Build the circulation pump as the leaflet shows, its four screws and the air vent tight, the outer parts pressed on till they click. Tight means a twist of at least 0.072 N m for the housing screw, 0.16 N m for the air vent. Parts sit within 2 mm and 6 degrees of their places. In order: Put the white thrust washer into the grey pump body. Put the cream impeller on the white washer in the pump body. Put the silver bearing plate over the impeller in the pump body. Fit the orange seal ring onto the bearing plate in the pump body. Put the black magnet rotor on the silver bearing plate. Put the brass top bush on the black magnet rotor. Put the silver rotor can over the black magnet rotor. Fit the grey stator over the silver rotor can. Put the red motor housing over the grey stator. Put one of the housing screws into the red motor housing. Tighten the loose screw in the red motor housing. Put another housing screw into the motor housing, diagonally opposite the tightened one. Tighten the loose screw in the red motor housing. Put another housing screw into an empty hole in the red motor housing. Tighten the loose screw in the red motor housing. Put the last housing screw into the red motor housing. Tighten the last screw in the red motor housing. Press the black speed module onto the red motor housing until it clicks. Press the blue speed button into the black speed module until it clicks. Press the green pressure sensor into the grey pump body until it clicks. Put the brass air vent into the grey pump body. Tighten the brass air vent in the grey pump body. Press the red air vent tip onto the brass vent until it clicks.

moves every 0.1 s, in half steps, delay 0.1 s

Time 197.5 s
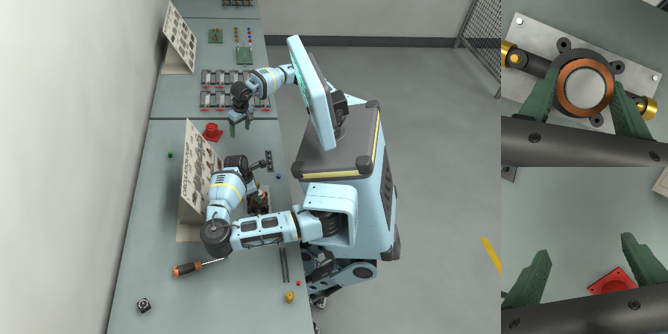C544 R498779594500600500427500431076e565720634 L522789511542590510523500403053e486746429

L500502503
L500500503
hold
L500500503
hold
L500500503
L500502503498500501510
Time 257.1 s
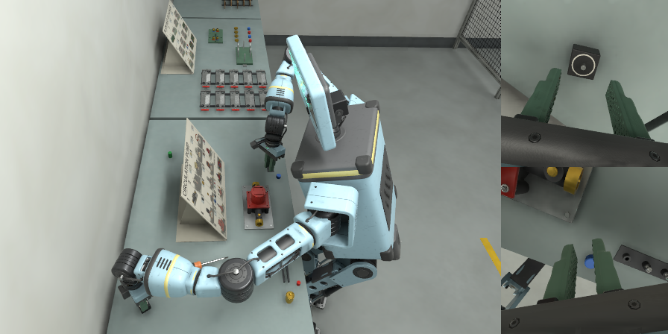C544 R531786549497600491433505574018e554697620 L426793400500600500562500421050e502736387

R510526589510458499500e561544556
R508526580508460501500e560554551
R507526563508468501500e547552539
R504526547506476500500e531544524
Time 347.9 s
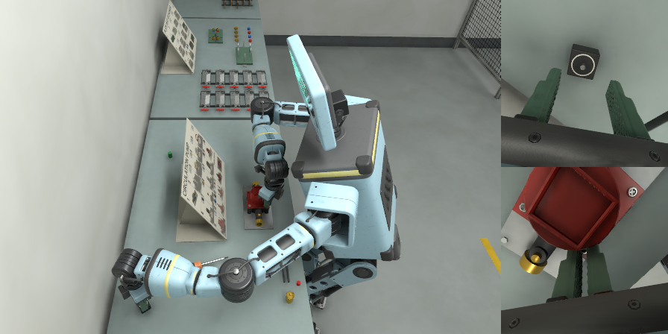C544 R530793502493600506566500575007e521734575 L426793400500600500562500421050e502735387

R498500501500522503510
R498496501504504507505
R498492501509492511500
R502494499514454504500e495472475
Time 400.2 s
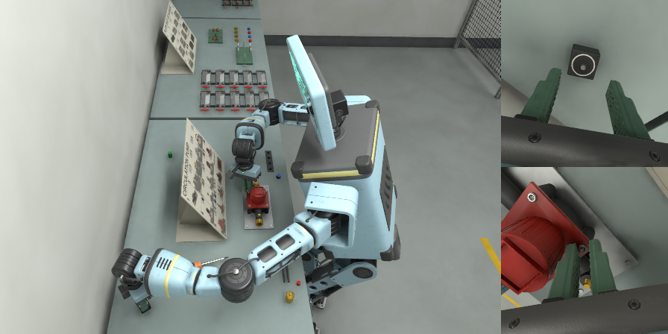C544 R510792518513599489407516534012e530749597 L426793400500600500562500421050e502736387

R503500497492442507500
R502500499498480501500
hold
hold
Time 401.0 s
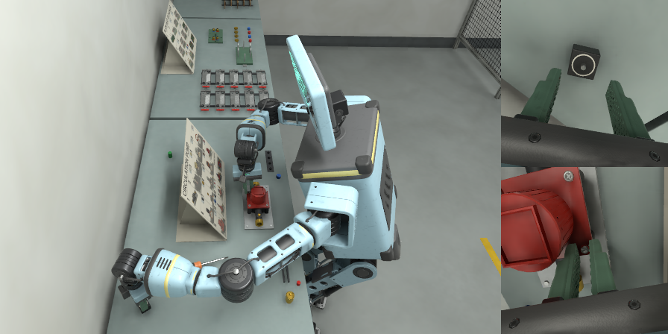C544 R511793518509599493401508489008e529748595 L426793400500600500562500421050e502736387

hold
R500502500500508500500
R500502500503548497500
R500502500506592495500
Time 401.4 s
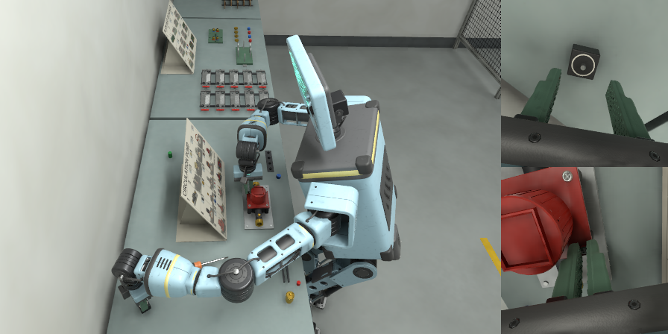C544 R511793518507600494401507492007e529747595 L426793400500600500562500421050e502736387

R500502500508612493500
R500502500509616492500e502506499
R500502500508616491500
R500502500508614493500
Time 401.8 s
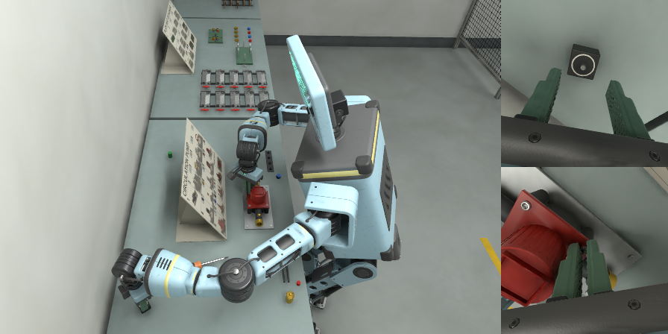C544 R511793518507600494423509564007e530749595 L426793400500600500562500421050e502735387

R500502500508614493500
R500502500509614492500
R500502500509614492500
R500502500509614492500
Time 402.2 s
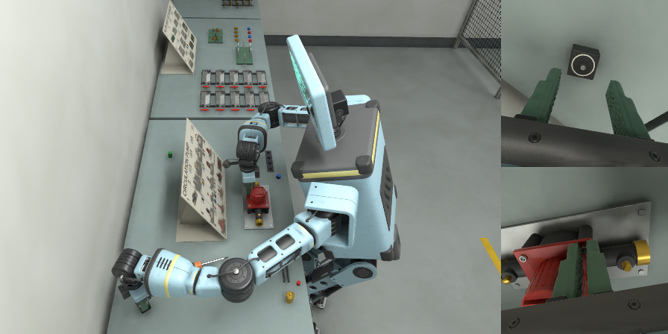C544 R511793518507600494500506600007e530752594 L426793400500600500562500421050e502735387

R500502500508614493500
R500502500508614493500
R500502500509614492500
R500502500509608492500
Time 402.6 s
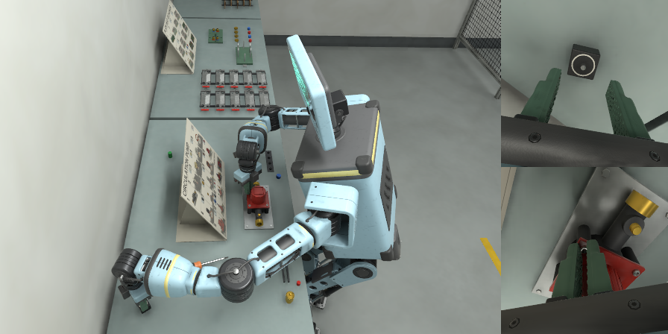C544 R511793518507600493576499565007e531755593 L426793400500600500562500421050e502735387

R500502500505568496500
R500502500500524497510
R500498500496504493505e498488507
R500494500490500488500e498478513
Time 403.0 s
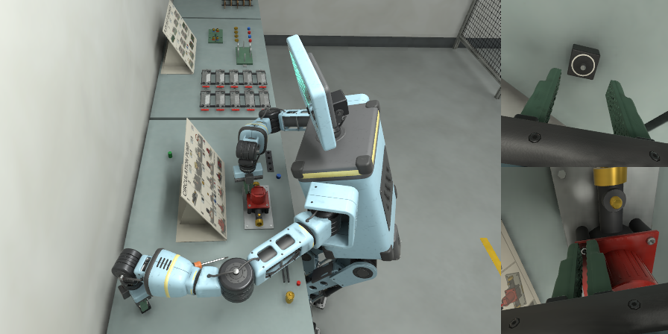C544 R511793518507600493598494519007e532757593 L426793400500600500562500421050e502735387

R499494498
hold
hold
hold
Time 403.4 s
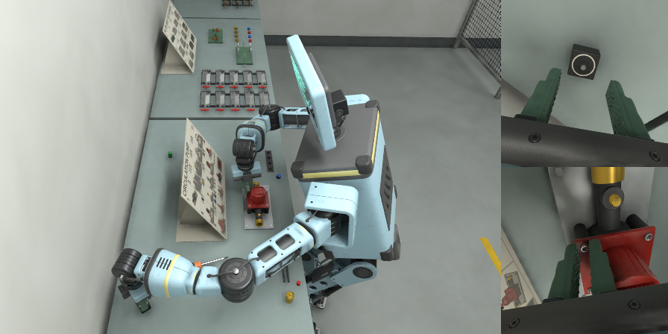C544 R511792518513599489598490518012e531755595 L426793400500600500562500421050e502735387

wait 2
R500464503e491470505 L504512507
R499432511e487432516 L505524512
R497434542501498502500e500414543 L504534507
R496452575503496503522e522432565 L503540503500500500492
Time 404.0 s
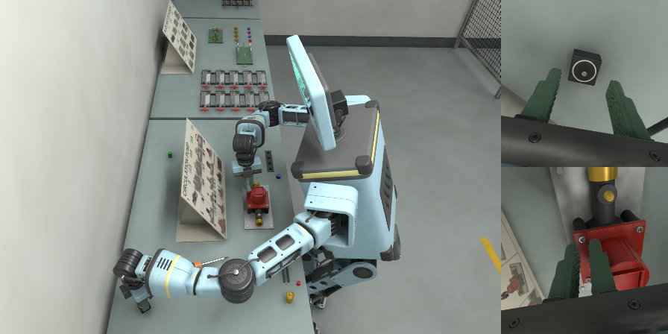C544 R510785519513599489598490518012e530748596 L426795401500600500562500422050e502736387

R496470596504496505500 L501536502
R494482603505496506500 L498524501
R493490606507496505500 L500516500
R493492606505496506500 L500506500500500500482
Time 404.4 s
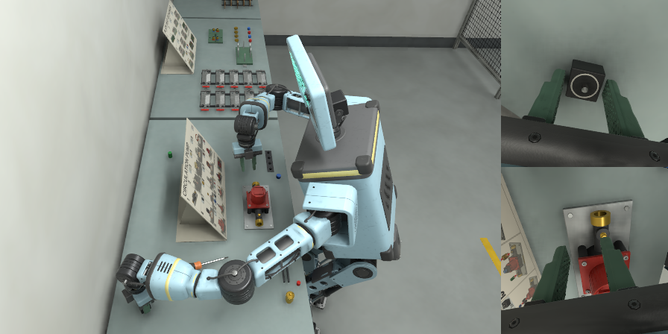C544 R509778538509599492597493521034e537738611 L426803401500600500562500422042e502739388

R493496606507496508500
R493498606507496508500
R492500602505496506500
R493502593505496506500
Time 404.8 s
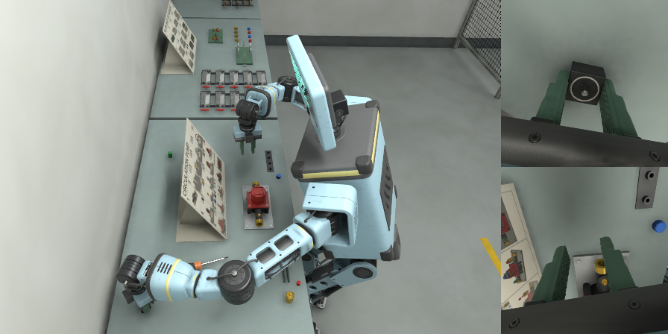C544 R507776562504600496597497524034e551736625 L426803401500600500562500422033e502740388

R494510576505496506500
R497514555
R499512530503500500500
hold
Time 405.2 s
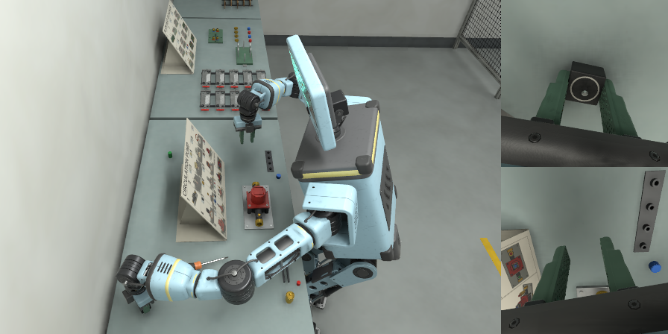C544 R506778579500600499596500526034e561736632 L426803401500600500562500422033e502740388

R500500500
hold
hold
hold
L523474514500504500500
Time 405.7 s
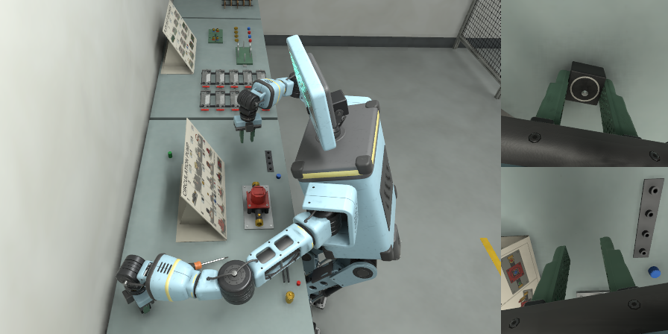C544 R506779580500600500596500526034e562736633 L426803401500600500562500422033e502740388

L547450530500508500500
L564438540501510502500
L571440549500510500500
L575442554502512499500
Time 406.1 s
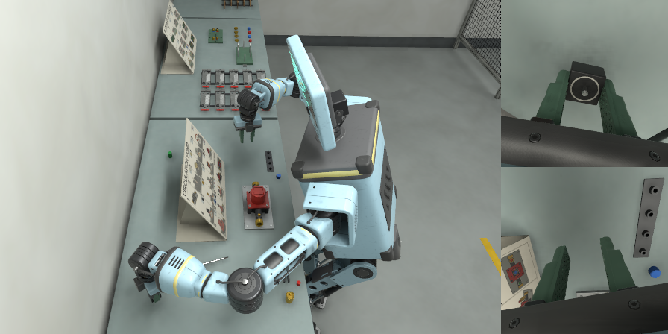C544 R506779580500600500596500526034e562736633 L437793408499600500557500418033e508736380

L576446558502512499500e531476471
L578448560500512497500
L578450563500512497500
L576452564502512499500
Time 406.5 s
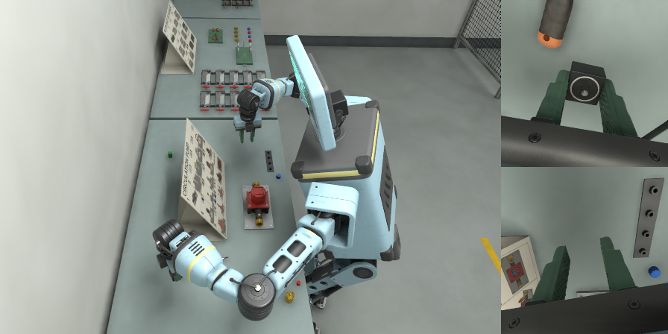C544 R506779580500600500597500526034e562737633 L454781421500600499549500413033e515732374

L574456568502512499500
L574460571502512499500
L574464574500512497500
L574468576500512497500
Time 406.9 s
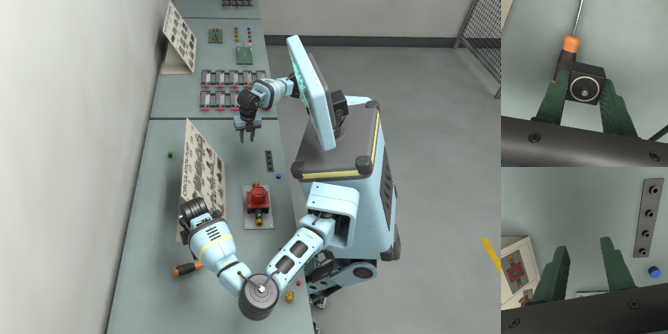C544 R506779580500600500597500526034e562736633 L471772435499600500541500409033e516730373

L572472581502512499500e470488526
L570476585502512499500
L569480586502512499500
L567488587500512500500
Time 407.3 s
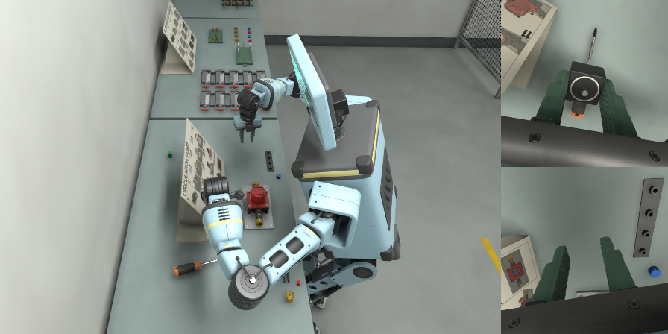C544 R506779580500600500596500526034e562736633 L487766452500600500533500406033e510728378

L564490590500512500500
L561496593502512499500e440490581
L560500594502512499500e442488592
L557506594502512499500e447492604
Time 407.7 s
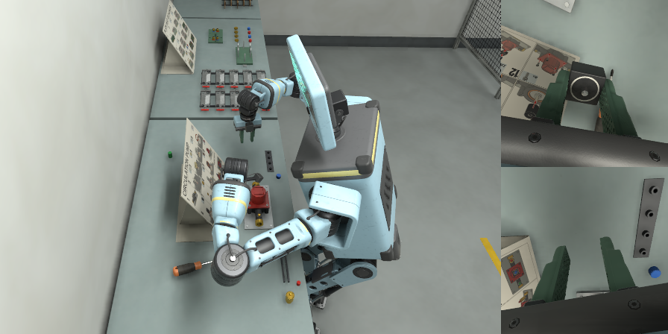C544 R506779580500600500597500526034e562736633 L499765469500600500525500403033e497727394

L555510595502512499500
L551516596500512500500
L547520594500512500500
L544522591502512499500
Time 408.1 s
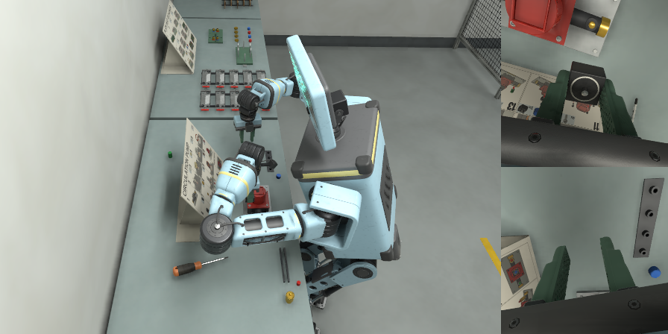C544 R506779580500600500597500526034e562736633 L512768493500600499515499401033e486726418

L538526584502510499500
L529528565500508500500
L518526545501506502500
L510516523503504500500
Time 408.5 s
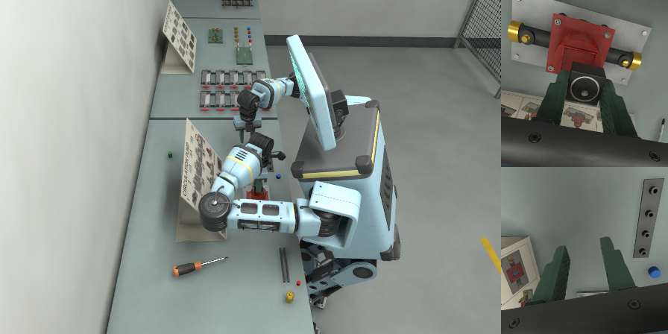C544 R506779580500600500597500526034e562736633 L520773509500600499508499400033e483729440

hold
hold
hold
L499506498
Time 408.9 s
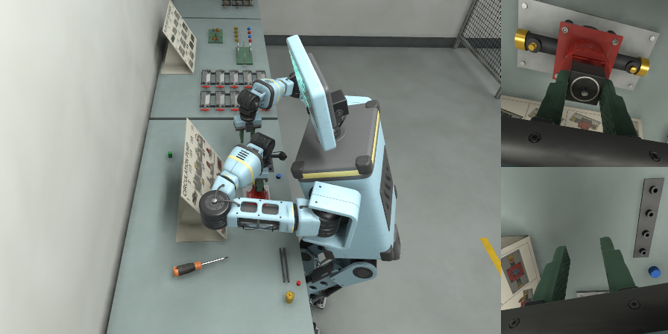C544 R506779580500600500596500526034e562736633 L521775511500600500507500400033e483730443

L497514497
hold
hold
hold
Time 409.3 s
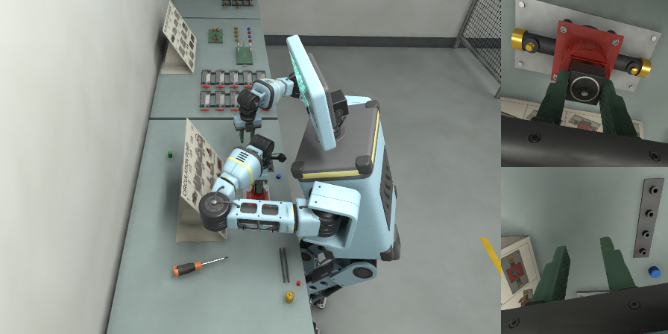C544 R506779580500600500597500526034e562736633 L520777510500600500507500400033e483731443

L500510500
L500518500
L500512500
hold
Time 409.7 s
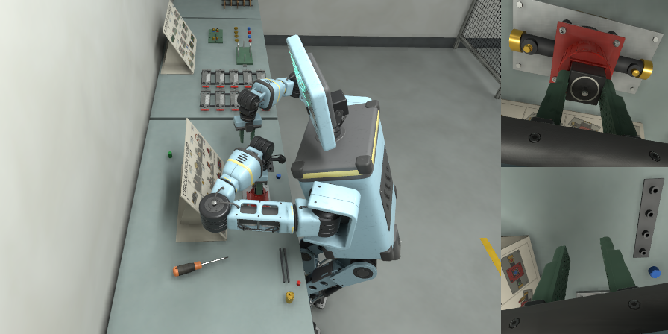C544 R506779580500600500597500526034e562736633 L520778510500600500507500400033e483732442

hold
L500512500
L500520500
L500524500
L500524500
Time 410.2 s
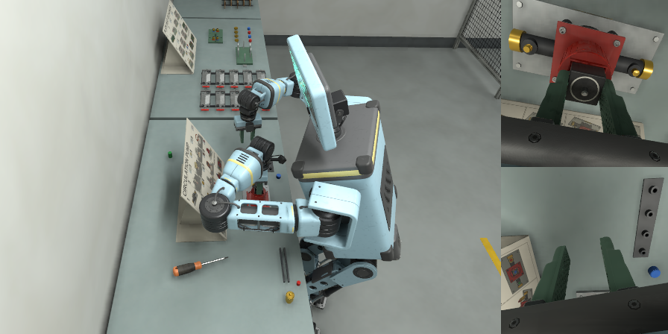C544 R506779580500600500597500526034e562736633 L520779510500600500507500400033e484733443

L500526500
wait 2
L500510500
L500496500
L500492500
hold
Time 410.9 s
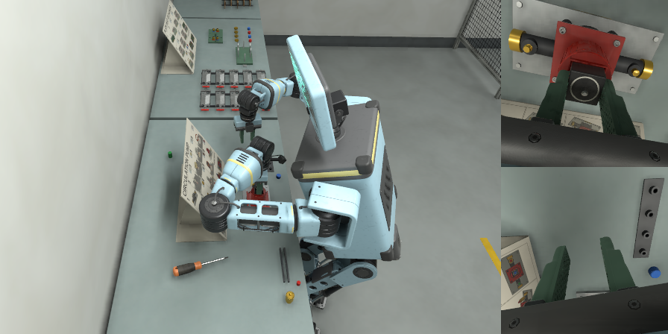C544 R506779580500600500597500526034e562737633 L520779510500600500507500400033e483733443

hold
hold
L500492500500500500510
L500492500500500500506
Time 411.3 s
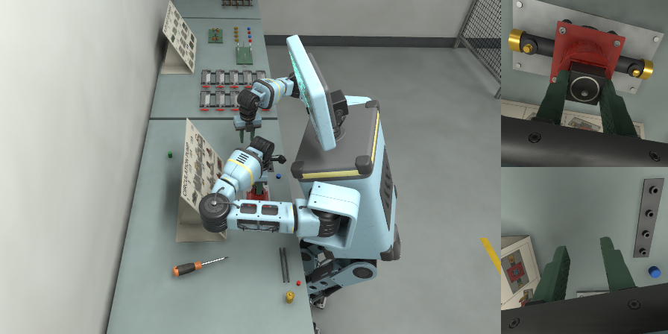C544 R506779580500600500597500526034e562736633 L520779510500600500507500400033e483733443

R500502500
hold
hold
hold
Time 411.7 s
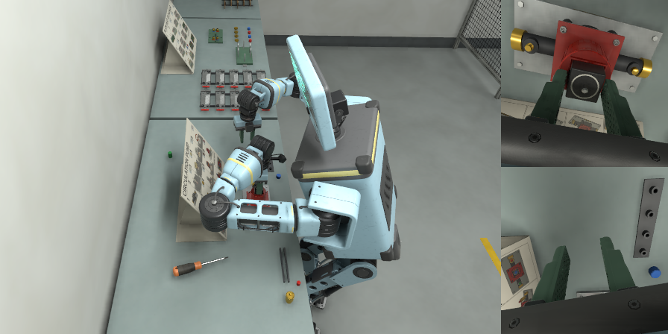C544 R506779580500600500597500526034e562736633 L520778510500600500507500400039e483732443

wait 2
L500472500e500476503
L500446500
L501458502
hold
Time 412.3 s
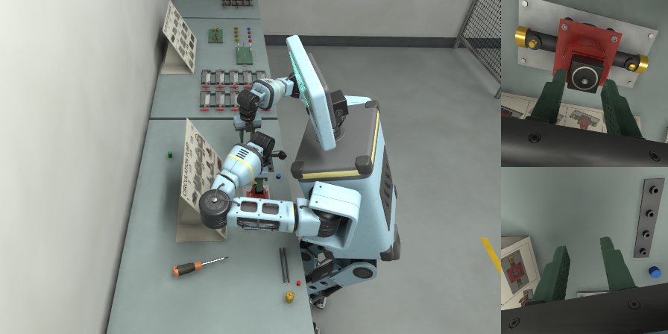C544 R506779580500600500597500526034e562736633 L520772510500600500507500400039e483728443

hold
hold
B500499502
B499496507
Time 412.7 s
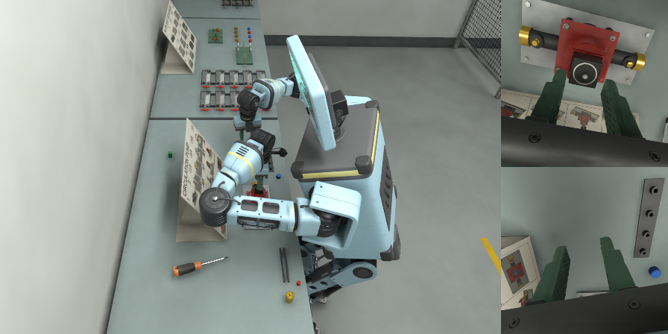C544 R506779580500600500597500526034e562736633 L520770510500600500507500400039e483727443

B498492513
B496488520
B495483527
B495479534
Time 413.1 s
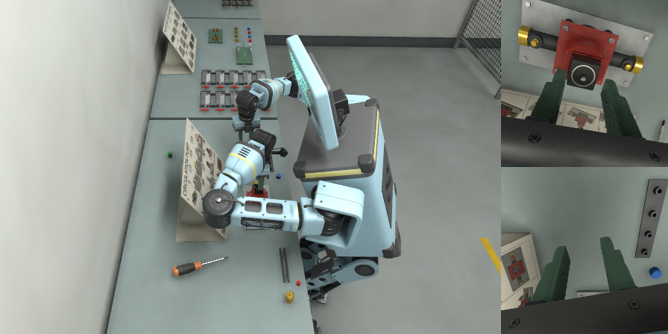C544 R505779579500600500595500530034e558736634 L522770510500600500510500401039e487727442

B495476539
B494473544
B493470549
B493468553
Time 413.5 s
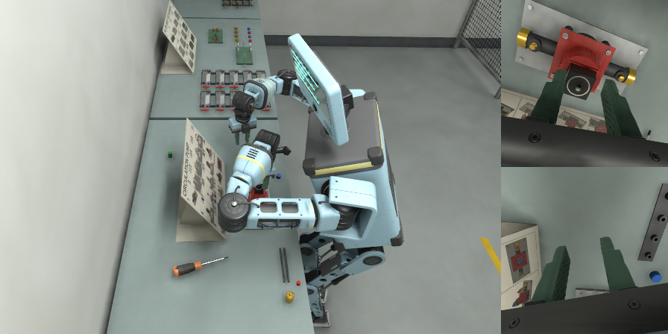C544 R501779577500600500592500539034e547736638 L525770510500600500520500402039e499727438

B493465557
B492464559
B492463561
B492462562
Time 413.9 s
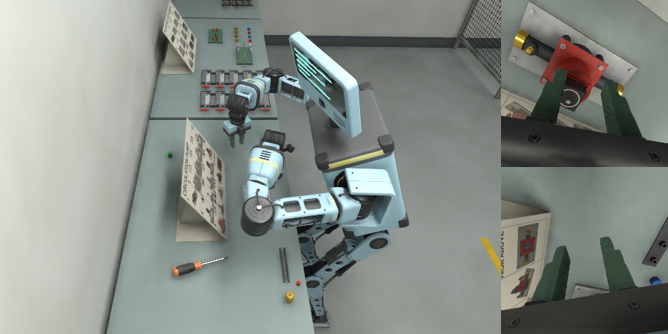C544 R495779573500600500583499556034e531736640 L531770512500600500539500408039e518727436

B492462561
B492463560
B492464560
B493465558
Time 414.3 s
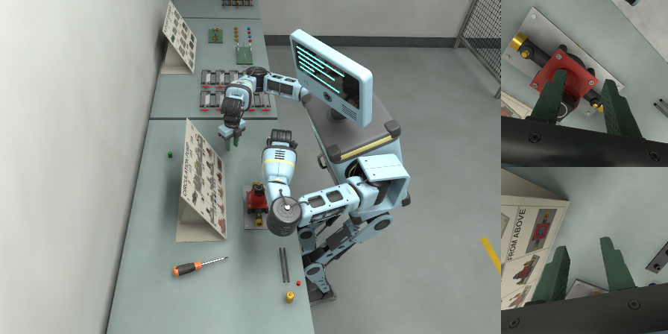C544 R490779567500600500571500571034e512736640 L537770514500600500555500417039e538727437

B493467554
B493469550
B493472546
B494476540
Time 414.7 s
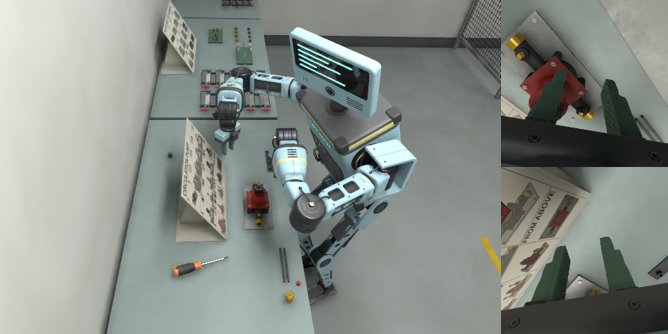C544 R486779562500600500558499582034e496736637 L542770517500600500569500427039e556727441

B495479534
B496482529
B497486523
B498491516
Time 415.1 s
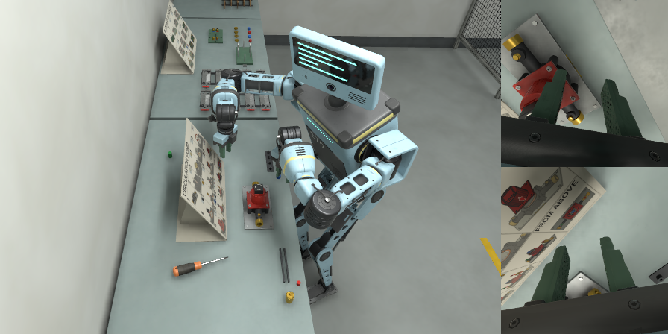C544 R485779558500600500549500587034e486736634 L544770519500600500576500435039e567727446

B499495508
hold
hold
hold
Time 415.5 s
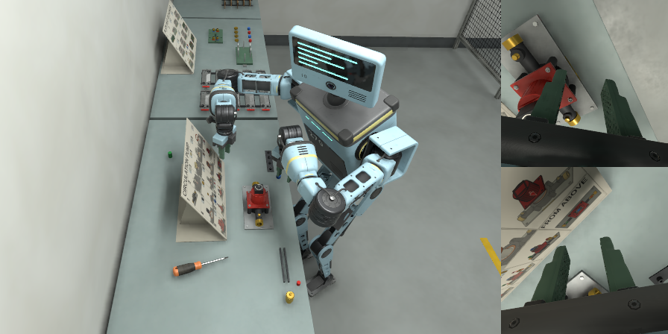C544 R484779556500600500546500589034e483736633 L545770520500600500578500438039e569727447

hold
L499516527500514500497
L498534552500528500500
L498546568500536500500
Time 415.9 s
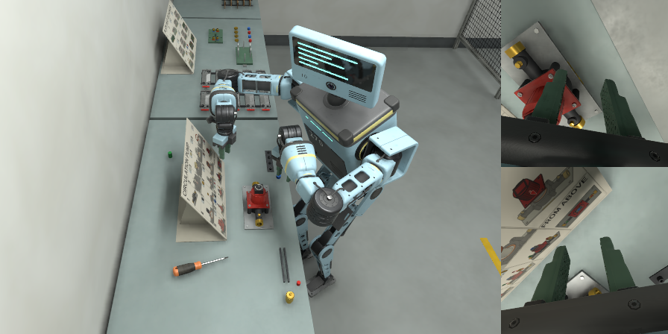C544 R484779556500600500546500589034e483736633 L545773524500600500573500432036e568727449

L499550575500540500500
L498554578500542500500
L497556576500540500500
L499556572500540500500
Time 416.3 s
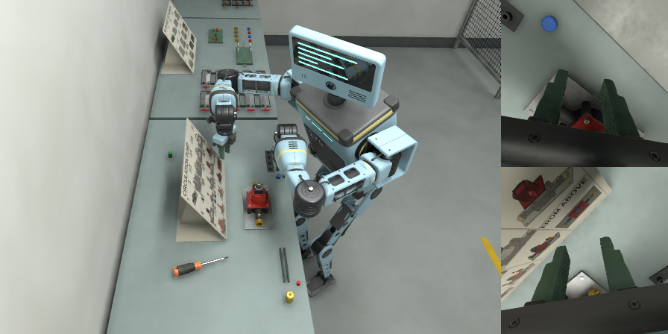C544 R484779556500600500546500589034e483736633 L544782538500600500553500415036e558734462

L499552564501536502500
L499548548501530502500
L499540533501524502500
L499522517
